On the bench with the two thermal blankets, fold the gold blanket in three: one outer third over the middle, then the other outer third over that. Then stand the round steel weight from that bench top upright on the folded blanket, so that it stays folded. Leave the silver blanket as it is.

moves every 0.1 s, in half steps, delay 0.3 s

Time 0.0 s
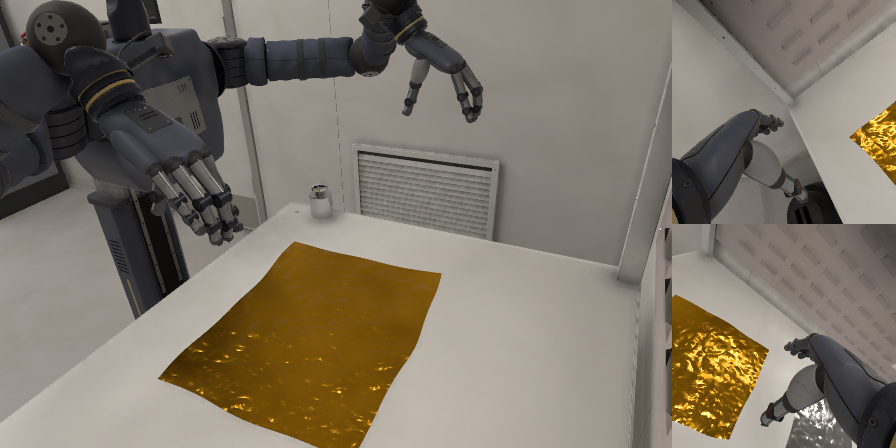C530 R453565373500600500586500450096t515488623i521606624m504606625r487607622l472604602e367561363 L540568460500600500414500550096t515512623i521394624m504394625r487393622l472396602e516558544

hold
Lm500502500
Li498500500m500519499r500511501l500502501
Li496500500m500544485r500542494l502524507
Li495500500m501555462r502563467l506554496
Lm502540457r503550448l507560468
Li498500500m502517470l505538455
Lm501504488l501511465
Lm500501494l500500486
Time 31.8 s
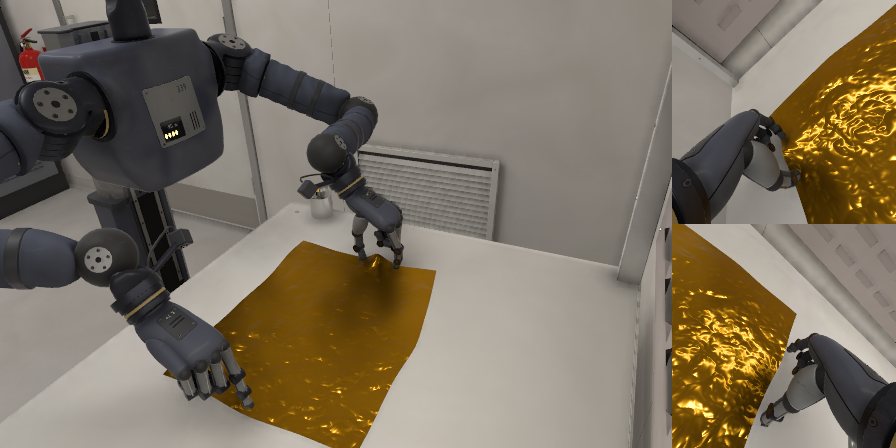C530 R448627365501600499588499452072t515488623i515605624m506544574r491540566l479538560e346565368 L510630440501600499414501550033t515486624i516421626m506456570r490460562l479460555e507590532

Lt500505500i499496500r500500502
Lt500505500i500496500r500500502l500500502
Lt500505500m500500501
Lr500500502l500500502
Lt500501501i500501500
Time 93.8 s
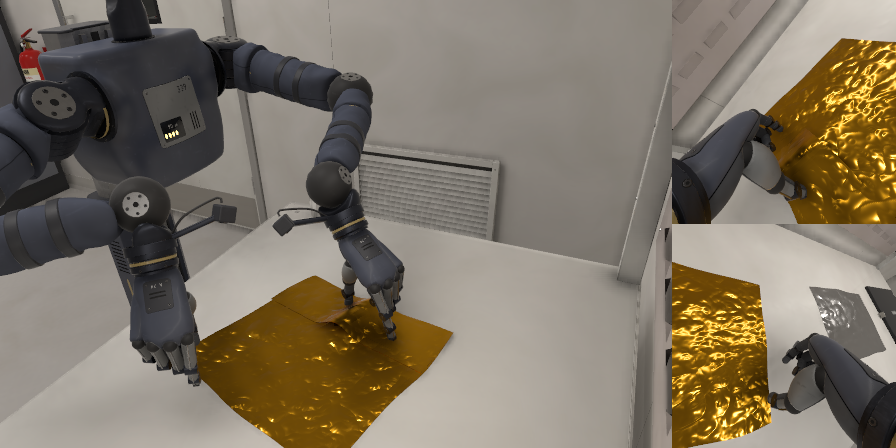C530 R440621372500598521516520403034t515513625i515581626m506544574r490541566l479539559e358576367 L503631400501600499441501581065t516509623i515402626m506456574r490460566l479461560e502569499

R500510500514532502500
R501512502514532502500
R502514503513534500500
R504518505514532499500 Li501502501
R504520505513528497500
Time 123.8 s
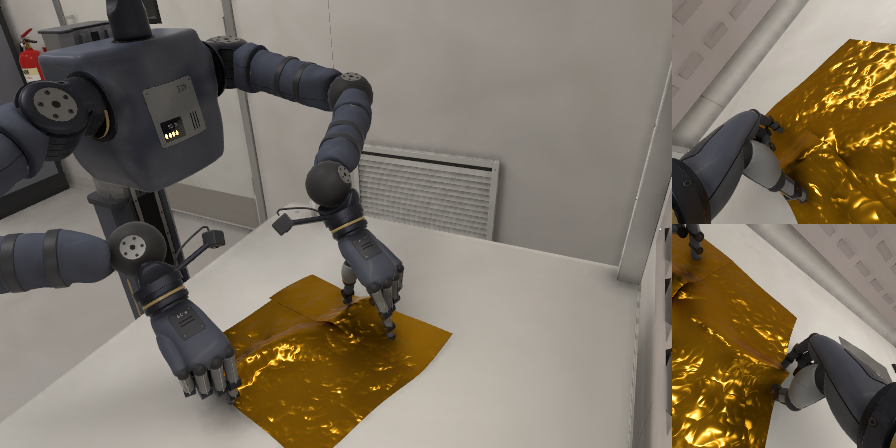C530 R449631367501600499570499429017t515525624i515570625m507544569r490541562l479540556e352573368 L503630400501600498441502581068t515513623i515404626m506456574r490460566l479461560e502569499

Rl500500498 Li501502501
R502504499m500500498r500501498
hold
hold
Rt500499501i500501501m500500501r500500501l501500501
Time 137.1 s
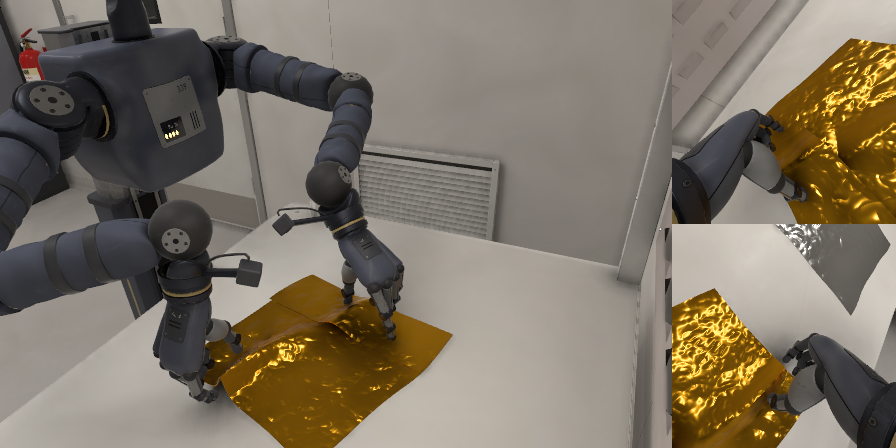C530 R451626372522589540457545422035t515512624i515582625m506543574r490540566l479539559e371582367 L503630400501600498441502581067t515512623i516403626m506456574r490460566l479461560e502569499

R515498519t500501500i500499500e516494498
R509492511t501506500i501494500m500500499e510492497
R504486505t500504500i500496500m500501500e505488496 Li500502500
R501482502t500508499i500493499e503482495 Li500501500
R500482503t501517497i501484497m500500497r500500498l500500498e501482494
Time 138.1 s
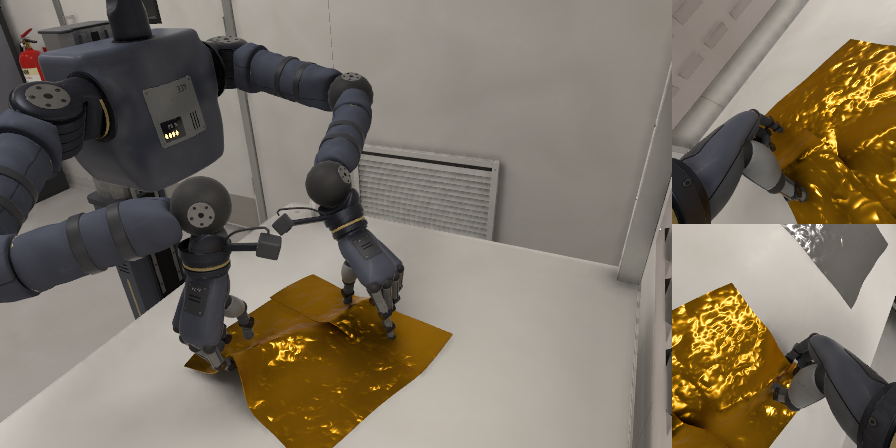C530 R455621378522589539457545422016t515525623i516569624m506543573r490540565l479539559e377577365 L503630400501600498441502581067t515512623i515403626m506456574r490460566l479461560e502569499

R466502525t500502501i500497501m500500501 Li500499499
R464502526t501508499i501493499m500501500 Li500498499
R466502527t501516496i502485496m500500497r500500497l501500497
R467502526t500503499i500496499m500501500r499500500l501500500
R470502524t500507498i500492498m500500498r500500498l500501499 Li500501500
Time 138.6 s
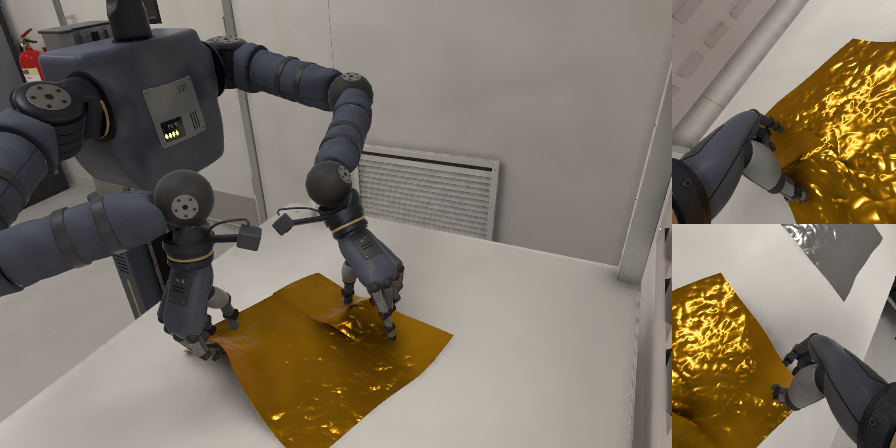C530 R448622383522589539457545422014t515526624i516568625m506543574r490540566l478539559e371576365 L503630400501600498441502581068t515512623i516403626m506456574r490460566l479461560e502569499

R475502517t499495502i498504502m500500502r500500502l500500502
R482502509t501506499i501494498m500500499r500501499l500500499 Li500502501
R488504502t499496502i499503502m500500502r500500502l500500501 Li500502501
R495504497t500501500i500499500m500500501r500500501 Lt501500500i500503501
R498504494t501510497i502490497m500500499r500500499l500500499
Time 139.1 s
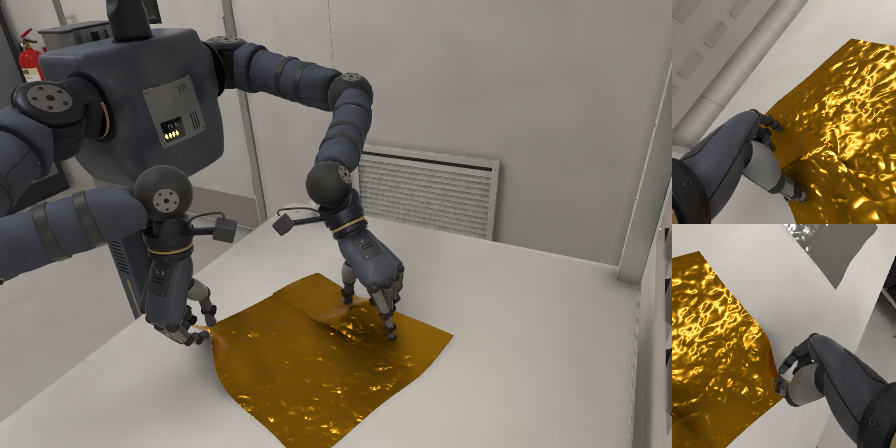C530 R440622390522589539457545422001t515535623i516559624m506544573r490540565l479539559e364574365 L503630400501600499441502581068t515512623i516402625m506456574r490460566l479461560e502569499

R498502494t500501501i500498501m500500501r500500501l500500501
R498502494t499499502i499502502r500500501
R496502495t500505499i500496499m500500501r500500501l501500500
R498502497t502521492i504480491m500500497r500500497l501500497
Rt504532484i506470483
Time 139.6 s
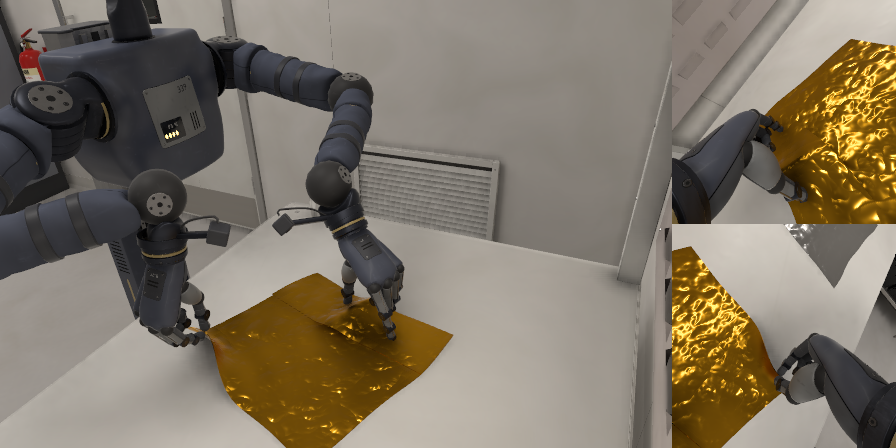C530 R438623389522589540457545422000t516538623i517555624m506544573r490540566l478539559e362573365 L503630399501600498441502581068t515512623i516403626m506456574r490460566l479461560e502569499

Rt500504499i500497499m500500501r500500501l500500501
Rt502516493i503485493m500500499r500501500l500501500
Rt504528486i506473485m500500497r500500497l500501498 Li500501500
Rt504530484i506471483m500500497r500500497
Rm500500497r500500497l501500498
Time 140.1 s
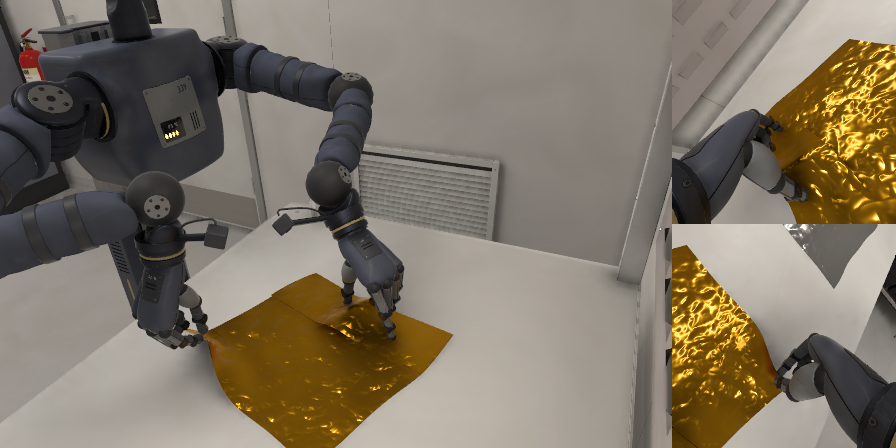C530 R438623388522589540457545422000t515540623i516554624m506544573r490540565l479539558e362573365 L503630400501600498441502581068t515512623i516403626m506456574r490460566l479461560e502569499

Ri506471484m500500497r500500497l500501498
Rm500500497l500501498 Lt499500500
R498498501m500500497r500500497l500500498
Rt504530484m500500497l500501498 Li500502500
Rm500500497r500501498l500501498
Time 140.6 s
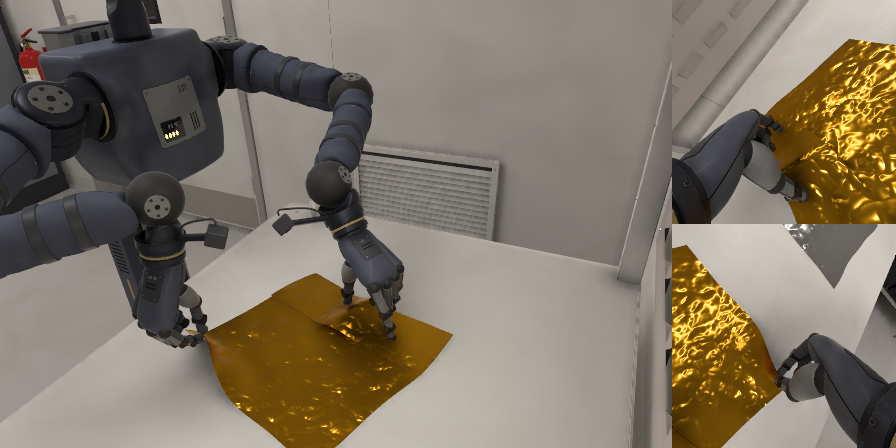C530 R438623388522589540457545422000t515540623i517554624m506544567r490540560l479541554e362573365 L503630400501600498441502581068t515512623i516403626m506456574r490460566l479461560e502569499

Rl500501498
Rt504531484m500501498 Lt500500501i499502501
Rr499501499
Ri506470483 Li500503501
Rr499501499
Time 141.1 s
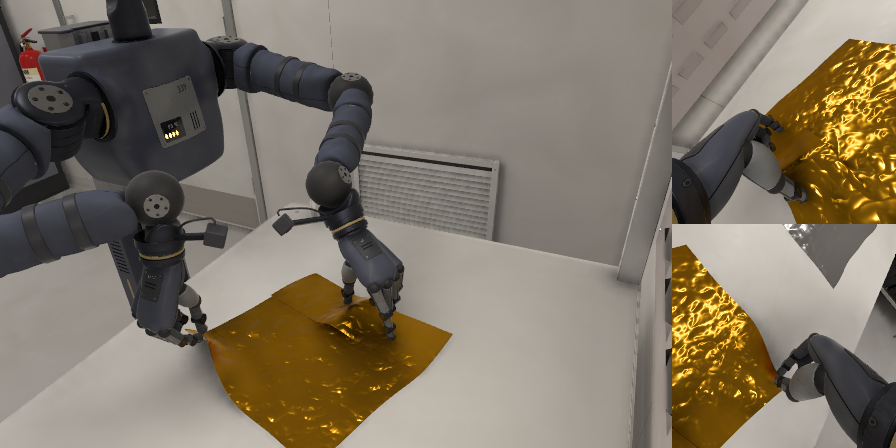C530 R438623388522589540457545422000t515540623i517554624m507544563r491541557l478542551e362573365 L503630400501600499441502581068t515513623i515404626m506456574r490460566l479461560e502569499

Rr500502499 Li500502500
Li500501500
hold
Lt501499500i501500500
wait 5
Lt500499500
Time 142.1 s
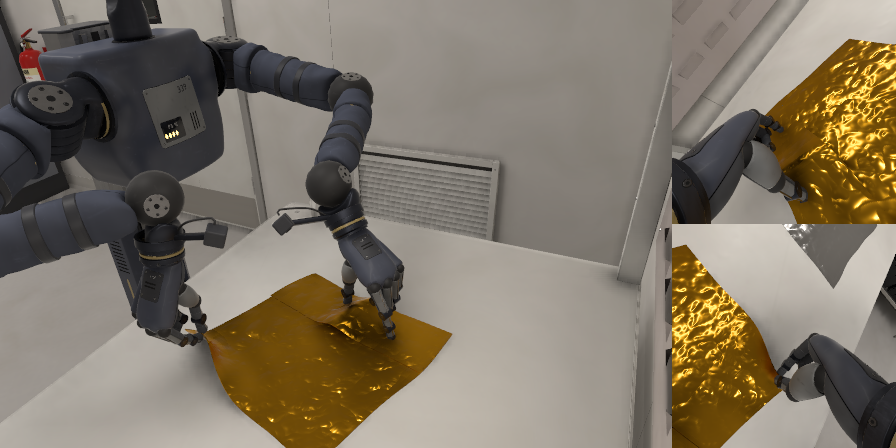C530 R438623388522589540457545422000t516540623i517554624m507545563r490543556l478542551e362573365 L503630400501600498441502581067t516512623i516404626m506456574r490460566l479461560e502569499

Li500501500
hold
Lt500499500
Lt500498500
Lt500497500
Lt500497501
Lt500501501i500502501
hold
Lt500503500
hold
Li500501500
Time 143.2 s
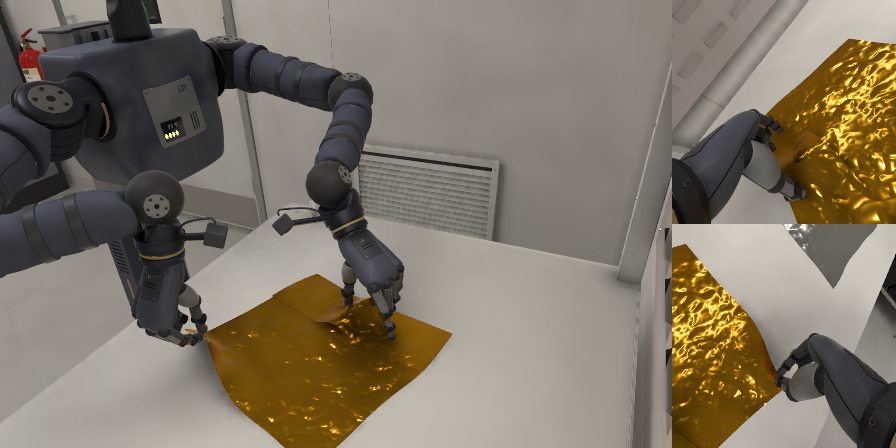C530 R438623388522589540457545422000t516540623i517554624m507545563r490543556l478542551e362573365 L503630400501600498441502581065t515511623i515404626m506456574r490460566l479461560e502569499

Li500500499
Li500499500
Li500499500
hold
hold
hold
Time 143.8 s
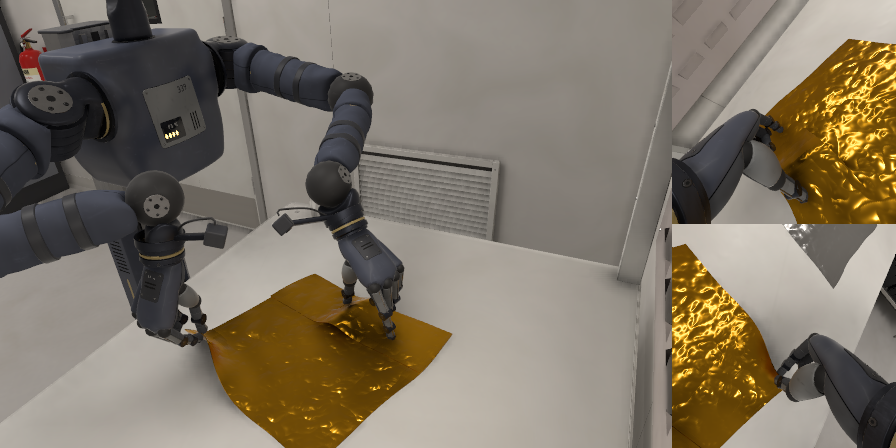C530 R437623388522589540457545422000t516540623i517554624m507545563r490543556l478542551e362573365 L503630400501600498441502581068t515513623i515404626m506456574r490460566l479461560e502569499

Li500499500
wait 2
Li500499499
hold
Li500498499
hold
R501500502 Li501500500
Lt499499500i500501500
Li500502501
Li500503501
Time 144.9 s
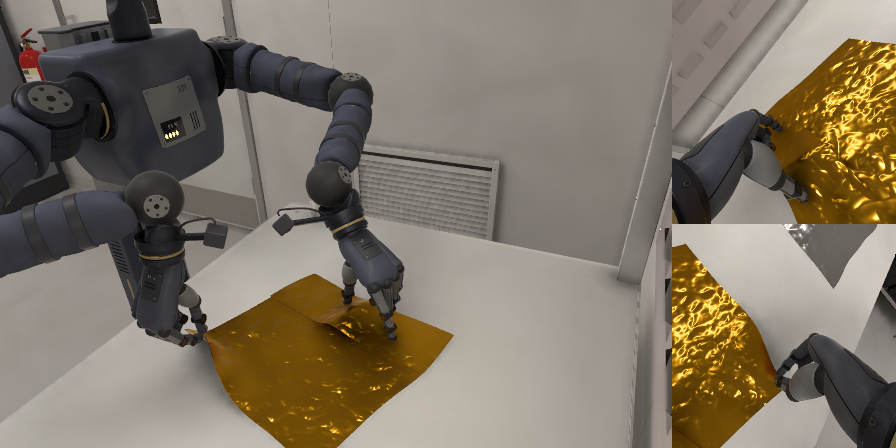C530 R438623388522589540457545422000t516540623i517554624m507545563r490543556l478542551e362573365 L503630400501600499441502581069t516513623i515401625m506456574r490460566l479461560e502569499

hold
Li500503501
Li500503501
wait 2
Li500502500
Li500501500
hold
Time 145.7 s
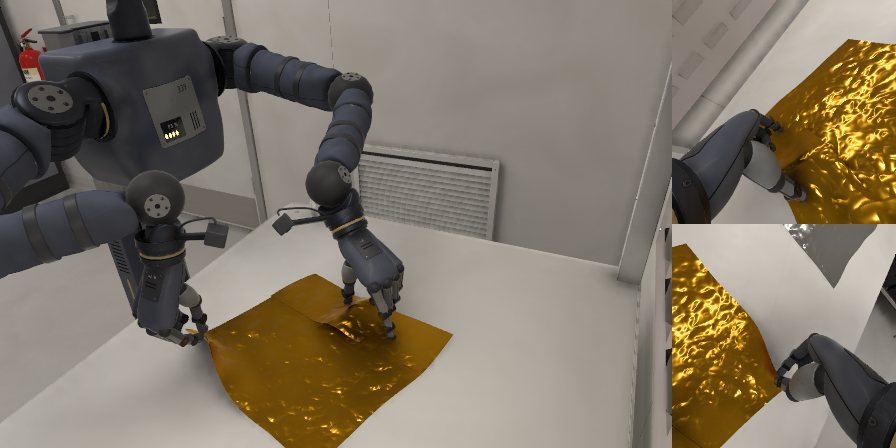C530 R438623388522589540457545422000t516540623i517554624m507545563r490543556l478542551e362573365 L503630400501600498441502581067t515512623i516403626m506456574r490460566l479461560e502569499

Li501500500
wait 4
Li499500500
hold
hold
Li500501500
L502500499504500502500
L503496498511500507500
L505494496517502512500
L506496495513502510500
L508500494
R500500500 L509502493
L509502493e493510495
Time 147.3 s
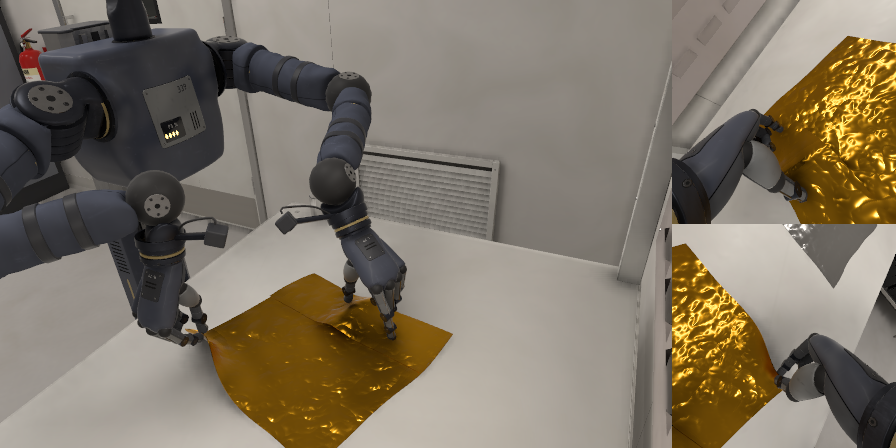C530 R438623388522589540457545422000t516540623i517554624m507545563r490543556l478542551e362573365 L503629399497600505442494581067t515512623i515404626m506456574r490460566l479461560e501568496

L508502494i501500500e493516495
L508496497e496514498
L507474505495502497500e511496514
L508452517491504495500i499495499
L513434536489508493500i499491498
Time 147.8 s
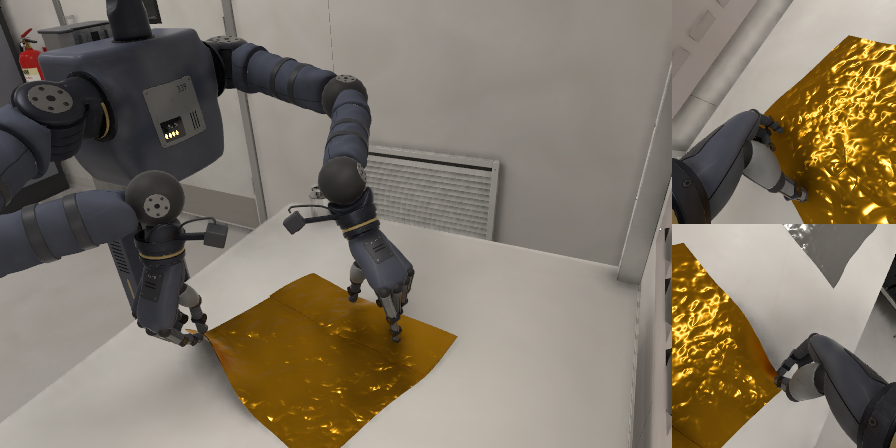C530 R438623388522589540457545422000t516540623i517554624m507545563r490543556l478542551e362573365 L505629398495600507442491581066t515512623i516405626m506456574r490460566l479461560e499569494

R501494502 L518432555492510493500i499491498
R510474500495500504500 L522444577495512497500
R520452499491500505500e542496492 L525456593497516500500e541476600
R528438503488500507500e557480488 L528464603501518502500i500499500
R533434510486498508500e570470488 L528466603501518502500
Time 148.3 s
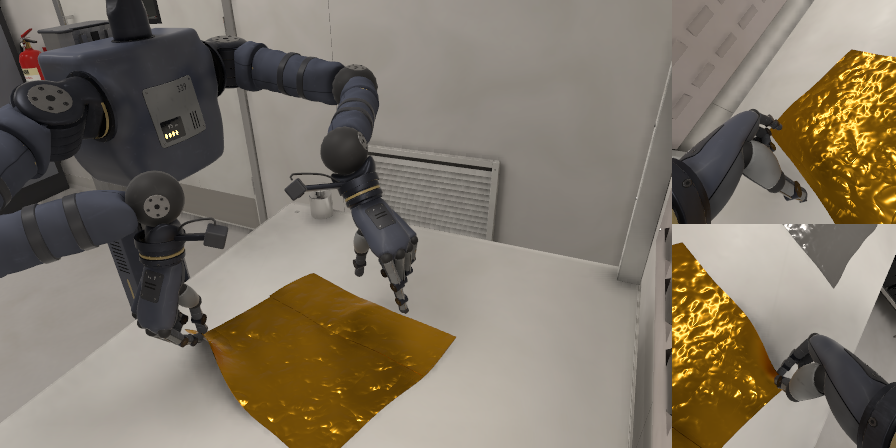C530 R438623388522589540457545422000t516540623i517554624m507545563r490543556l478542551e362573365 L509617404500600501446499584070t515512623i515397624m506456574r490460566l479461560e506565505

R539438520486498508500e582454491 L523468597501516502500
R542442528485498507500e585428494 L521470591501516502500
R550444537482496509500e597402500 L521470591501516502500
R554446546479496512500 L518472600501518502500
R560454557476494511500e617398532 L514474608500520500500
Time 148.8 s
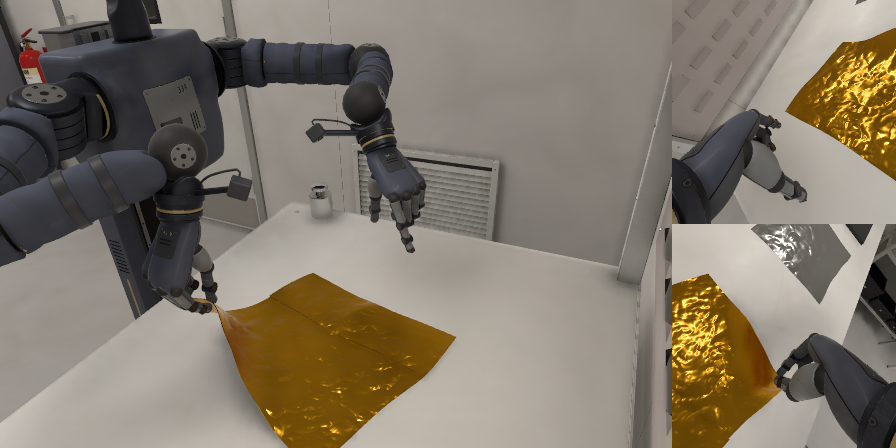C530 R446607390516594529455533417000t516540623i517553624m507545563r490543556l478542551e382562362 L516606432500600500460500592072t514512623i515394624m506456574r490460566l479461560e515559537

R562466566474492513500e622402551 L511476611500522500500
R562482568474490513500e622420567 L506478610501524502500
R557496569473490511500e618442578 L502482608501524502500
R555512569475490510500e610454587 L500486610501524502500
R551524567476490509500e599458595 L496486611501526502500
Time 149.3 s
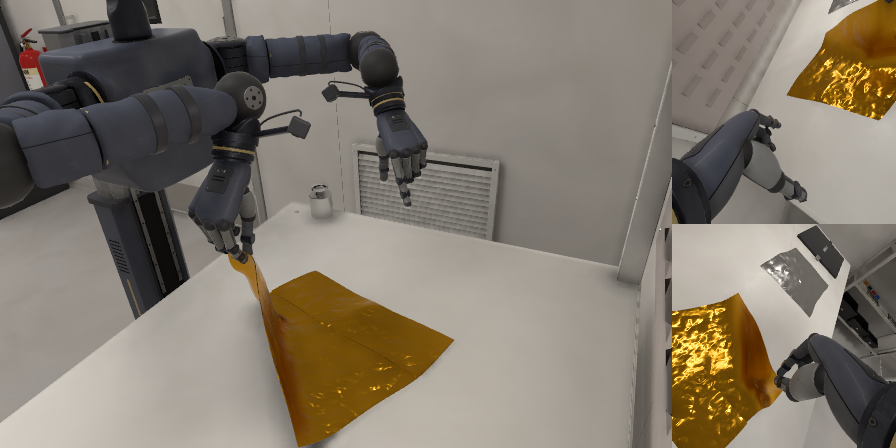C530 R459596402505599511457513411000t516540623i517553624m507545563r490543556l478542551e407541369 L520600456501600500475500597072t515512623i515394624m506456574r490460566l479461560e514557560

R543526558481492508500e580466592 L494486612501526502500
R533522548484494505500e562476581 L496486611501526502500
R521514529490496503500e538488554 L498486607501524502500
Re514494524 L497488599501524502500
L498490581501520502500
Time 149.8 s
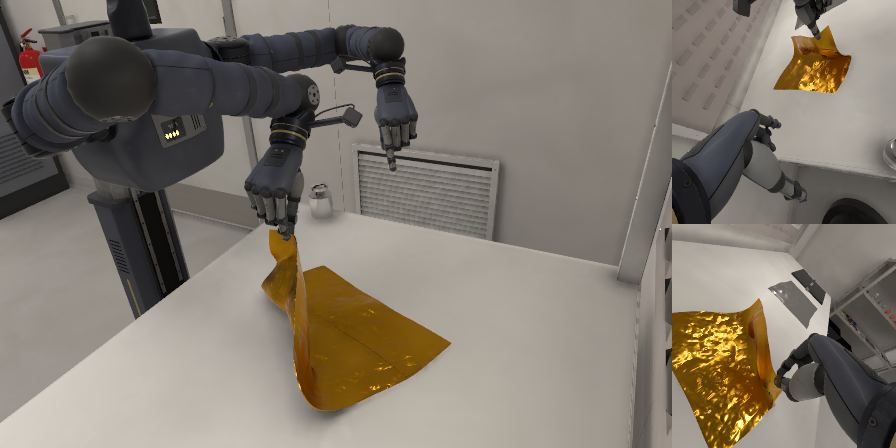C530 R474600419495599487465486407000t516540623i517553624m507545563r490543556l478542551e438528396 L520595489500600500500500600072t515512623i515394624m506456574r490460566l479461560e500556591

L499492557501514502500
L499496531
hold
hold
hold
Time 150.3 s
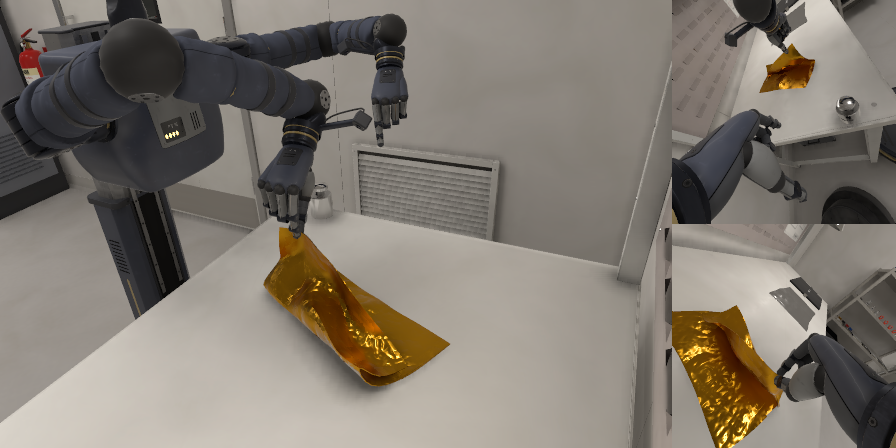C530 R476601422494599484466483408000t516539623i517552624m507545563r490543556l478542551e439527399 L519592509500600500517500599072t515512623i515394624m506456574r490460566l479461560e490555601

hold
hold
hold
hold
L500500500
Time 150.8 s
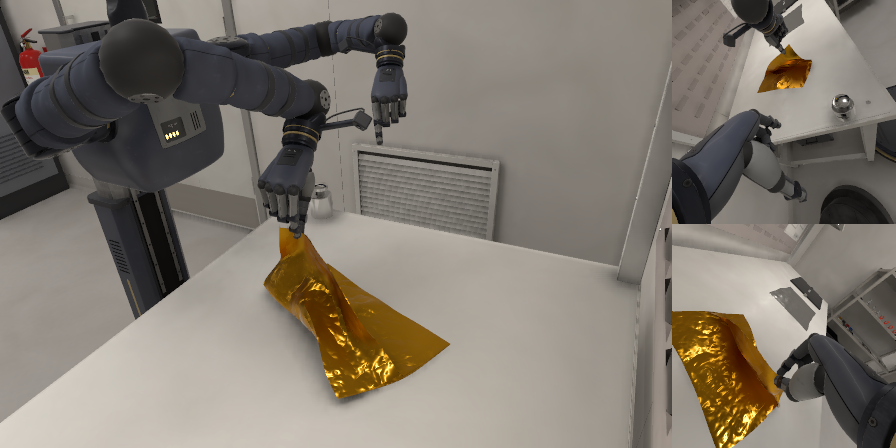C530 R476601422494599484466483407000t516539623i517552624m507545563r490543556l478542551e439527399 L519592510499600500517500599072t515512623i515394624m506456574r490460566l479461560e489555602

hold
hold
hold
hold
hold
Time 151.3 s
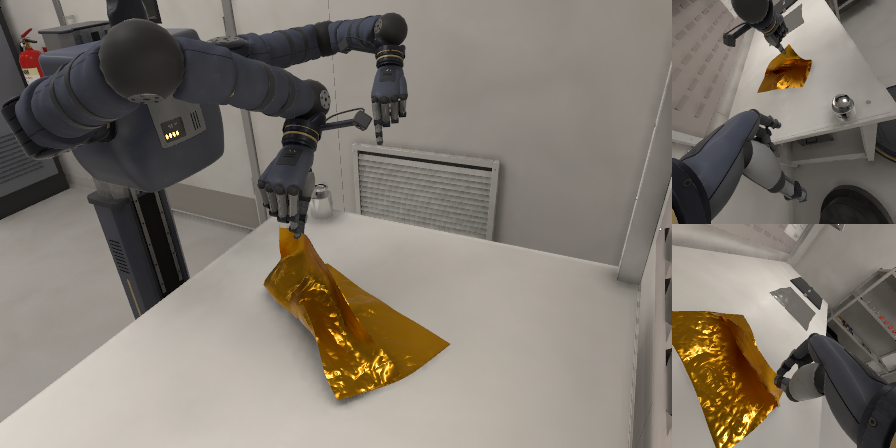C530 R476601422494599484466483407000t516539623i517552624m507545563r490543556l478542551e439527399 L519592510499600500517500599072t515512623i515394624m506456574r490460566l479461560e489555602

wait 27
R489484499504504499500e486478496
R477468500510508497500e473456491
R469458499513510494500e459442487
R466456499515510493500e453442486
R467456503516510495500e451444490
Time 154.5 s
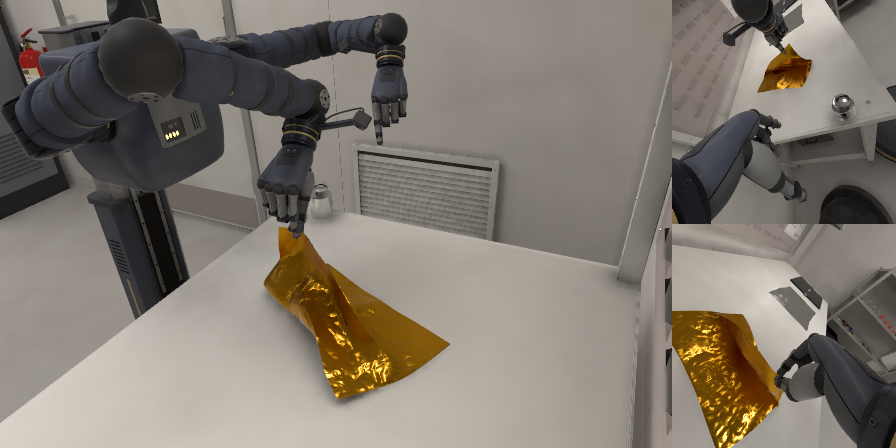C530 R474599422495599486464485408000t516540623i517553624m507545563r490543556l478542551e437522398 L519592510499600500517500599072t515512623i515394624m506456574r490460566l479461560e489555602

R471458508516510495500e454450493
R476464509513510494500e460464491
R480470511511508494500
R488482507
R496494501503502500500
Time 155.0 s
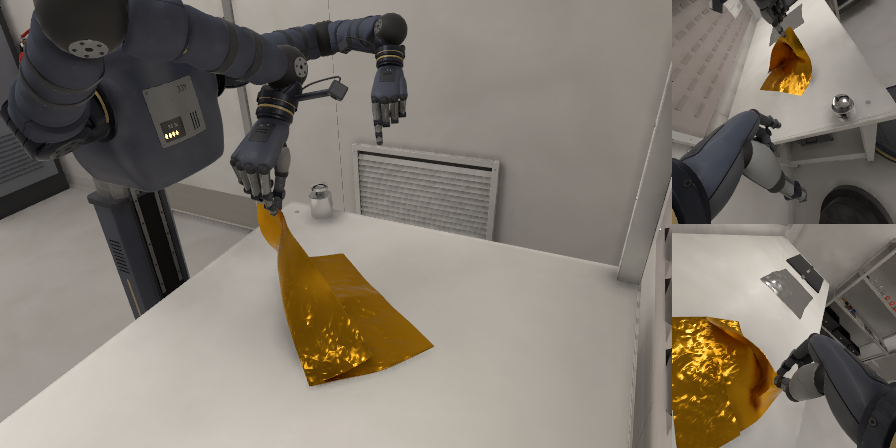C530 R466588423500600500456500410000t516540623i517553624m507545563r490543556l478542551e425509395 L519592510499600500517500599072t515512623i515394624m506456574r490460566l479461560e489555602

hold
hold
hold
hold
hold
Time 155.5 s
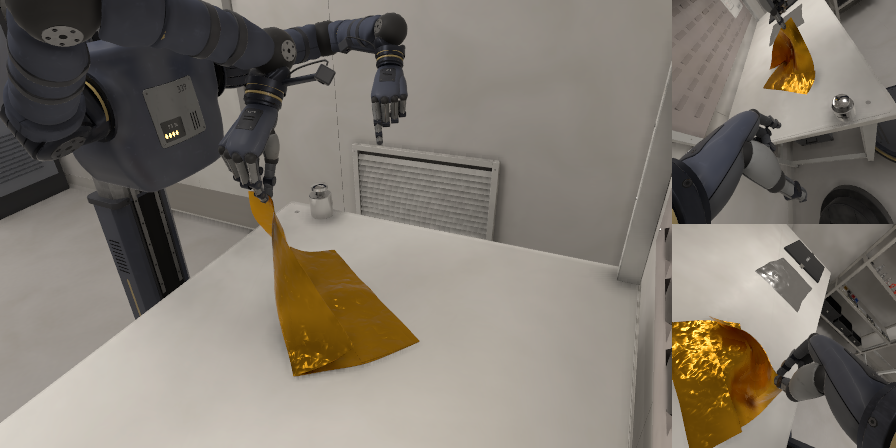C530 R464585424502600505453505412000t516540623i517553624m507545563r490543556l478542551e422508394 L519592510499600500517500599072t515512623i515394624m506456574r490460566l479461560e489555602

hold
L500500500500502500500
hold
hold
hold
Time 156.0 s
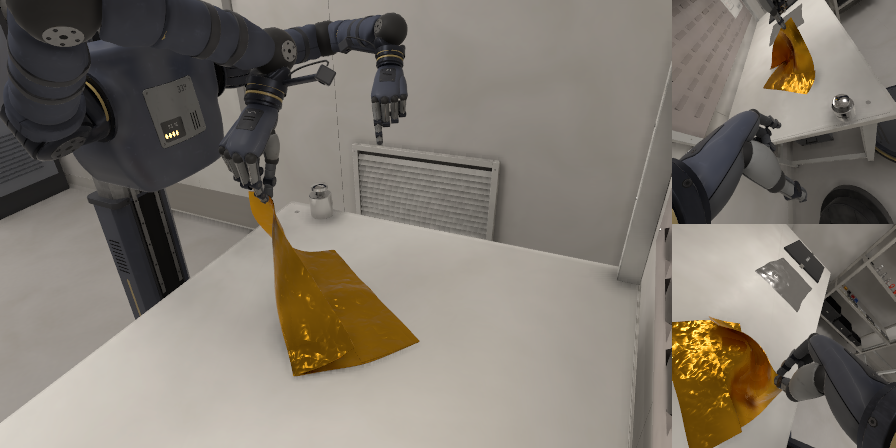C530 R464585424502600504453505412000t516540623i517553624m507545563r490543556l478542551e422508394 L519592510499600500517500599072t515512623i515394624m506456574r490460566l479461560e489555602

hold
hold
hold
hold
hold
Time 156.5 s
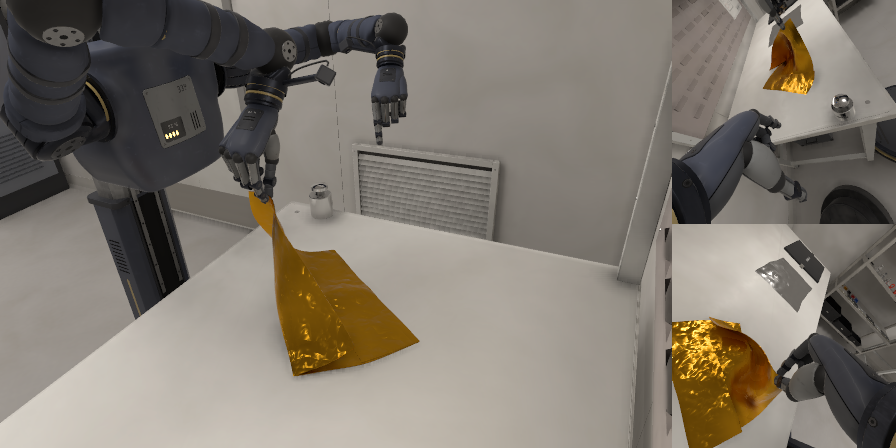C530 R464585424502600504453505412000t516540623i517553624m507545563r490543556l478542551e422508394 L519592510499600500518500598072t515512623i515394624m506456574r490460566l479461560e490555602

hold
hold
hold
hold
hold
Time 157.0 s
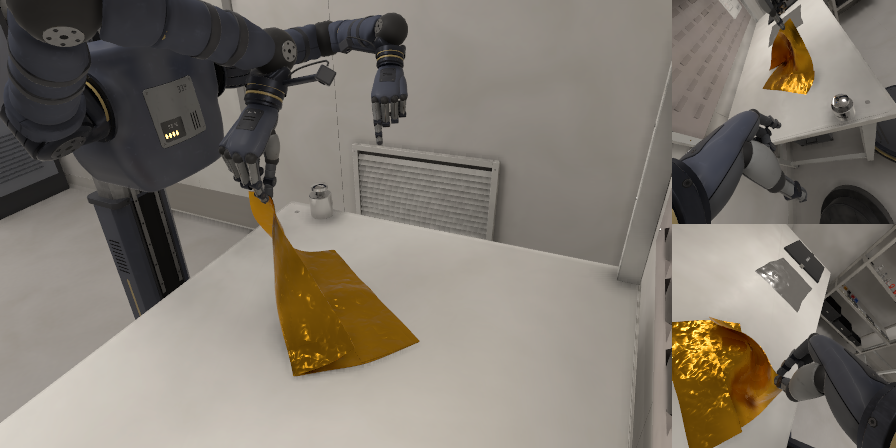C530 R464585424502600504453505412000t516540623i517553624m507545563r490543556l478542551e422508394 L519592510499600500518500598072t515512623i515394624m506456574r490460566l479461560e490555602

hold
hold
hold
hold
hold
